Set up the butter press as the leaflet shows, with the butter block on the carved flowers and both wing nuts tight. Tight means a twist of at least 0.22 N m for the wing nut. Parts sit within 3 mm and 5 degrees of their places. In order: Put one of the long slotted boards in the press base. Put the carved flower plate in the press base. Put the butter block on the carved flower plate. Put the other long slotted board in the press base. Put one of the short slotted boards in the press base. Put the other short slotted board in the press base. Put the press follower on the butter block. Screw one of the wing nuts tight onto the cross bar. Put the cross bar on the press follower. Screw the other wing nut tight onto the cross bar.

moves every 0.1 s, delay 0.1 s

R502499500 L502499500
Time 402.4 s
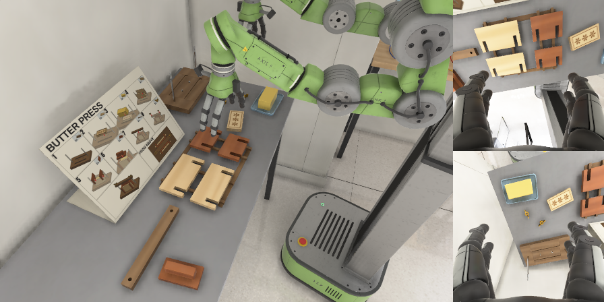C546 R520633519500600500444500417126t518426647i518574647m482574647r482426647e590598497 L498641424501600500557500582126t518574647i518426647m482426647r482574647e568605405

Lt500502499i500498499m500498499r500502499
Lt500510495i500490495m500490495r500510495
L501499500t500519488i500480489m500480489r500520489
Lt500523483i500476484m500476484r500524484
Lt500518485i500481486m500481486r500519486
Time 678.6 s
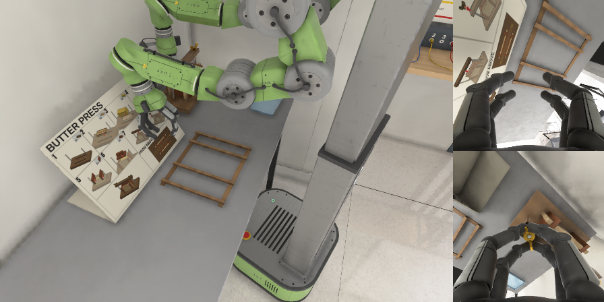C546 R446658508500600501483499598000t518491645i518504645m482512645r482498645e522593495 L451660428526596489597474497046t518530646i518469647m482469646r482531646e508605412

R502499501500553500500
R502499501500553501500
R502499501500553501500
R503499501500553500500
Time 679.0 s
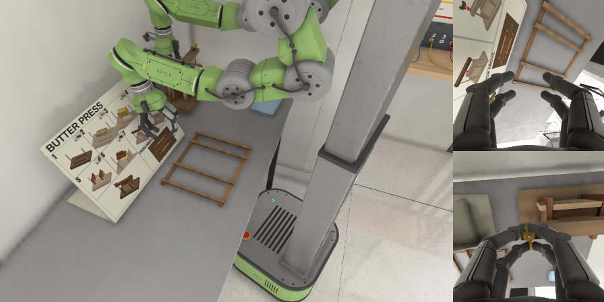C546 R446658508500600501557500582000t518491646i518504645m482512645r482498645e522596495 L451660428526596489597474497046t518530646i518469647m482469646r482531646e508605412

R503499501500553500500
R503499501500553500500
R503499501500554500500
R503499501500554500500
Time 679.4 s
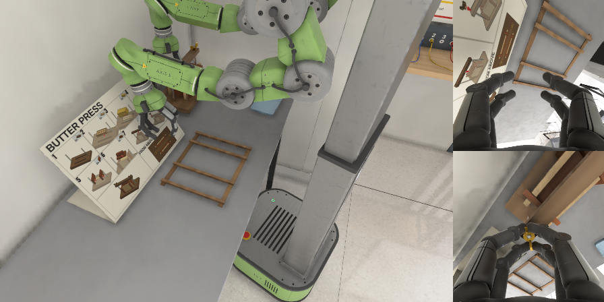C546 R446658507500600500598500519000t518491646i518504645m482511645r482498645e522598495 L451660428526596489597474497046t518530646i518469647m482469646r482531646e508605411

R503499500501553500500
R503499500501553500500
R504499500500553500500
R504499500500554500500
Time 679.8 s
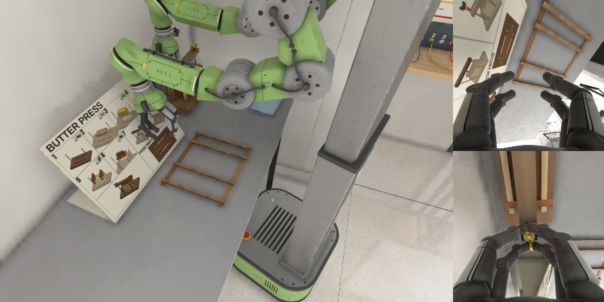C546 R445658507500600500583500444000t518491646i518504645m482511645r482498645e522601495 L451660428526596489597474497046t518530646i518469647m482469646r482531646e508605412

R503499499500554500500
R503498499500553500500
R503498499500553500500
R503498499500554500500
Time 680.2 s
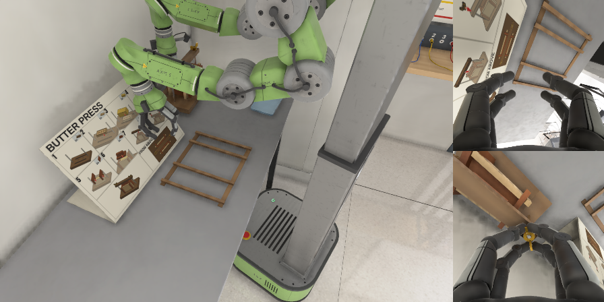C546 R445658508500600500520500402000t518491646i518504645m482511645r482498645e522602495 L451660428526596489597474497046t518530646i518469647m482469646r482531646e508605412

R503499499500554500500
R502499499500553500500
R502498499500553500500
R502498499499553500500
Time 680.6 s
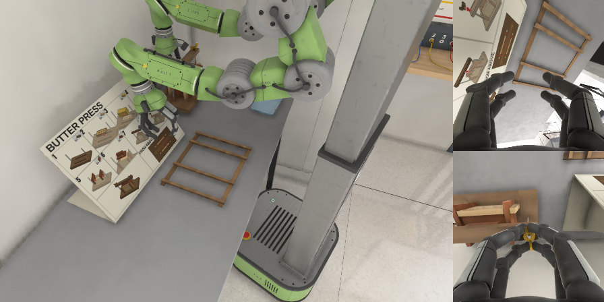C546 R445658508500600500445500417000t518491645i518504645m482512645r482498645e522603495 L451660428526596489597474497046t518530646i518469647m482469646r482531646e508605412

R502498499499553500500
R502498499500553500500
R502498499500553500500
R501498499500553500500
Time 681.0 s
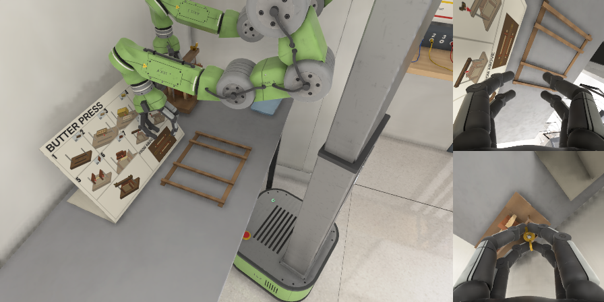C546 R445658509500600500402500480000t518491645i518504645m482512645r482498645e522604495 L451660428526596489597474497046t518530646i518469647m482469646r482531646e508605412

R501498499500554500500
R501498500500554501500
R501498500500553501500
R501498500500541500500
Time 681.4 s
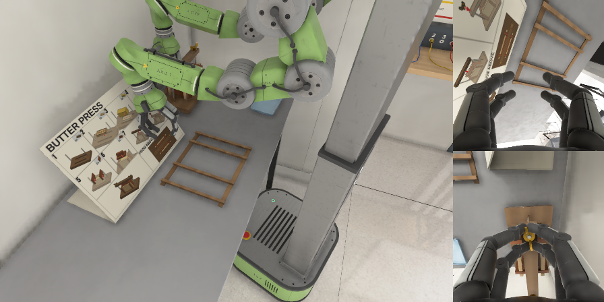C546 R446658509500600500417500555000t518491645i518504645m482512645r482498645e522605495 L452660428526596489597474497046t518530646i518469647m482469646r482531646e508605412

R501498500500521500500
hold
hold
Rt501523487i500469478m500468481r500531478
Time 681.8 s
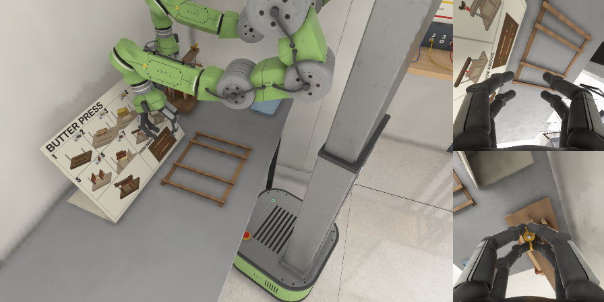C546 R446658509500600500428500570000t518491646i518505646m482512645r482498645e521605495 L451660428526596489597474497046t518530646i518469647m482469646r482531646e508605412

Rt500508496i500488494m500488495r500512494
Rt500499500i500501500m500501500r500500501
Rt500499500r500499500
Rt500499500i500501500m500501500r500499500
Rt500499500i500501500m500501500r500499499
Rt500495500i500507500m500506500r500494499
Rt500487500i500515500m500512500r500481499
